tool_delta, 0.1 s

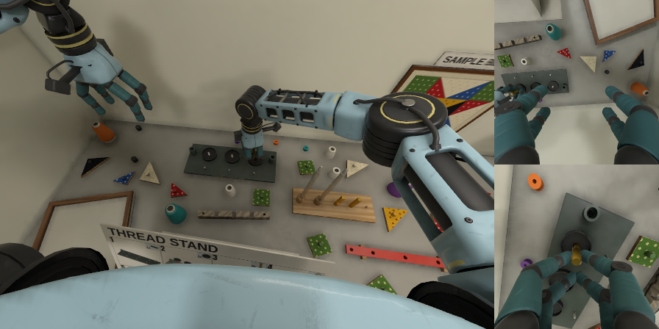R 15 557 380, 0 100 0, 25 0 -97, 7, tips 17 -12 129, 19 11 130, -19 4 131, -19 -6 130. L -281 310 338, 1 100 0, -98 1 21, 80, tips 18 48 131, 19 -48 131, -19 -49 131, -19 48 131. Base. Head 5 59. Camera 622, 0 86 51, 100 0 0

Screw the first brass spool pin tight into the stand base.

R500497500500500527493t501522487i500466476m500464471r500535472 L500500500500500500501t500500500i500500500m500500500r500500500 B500500500
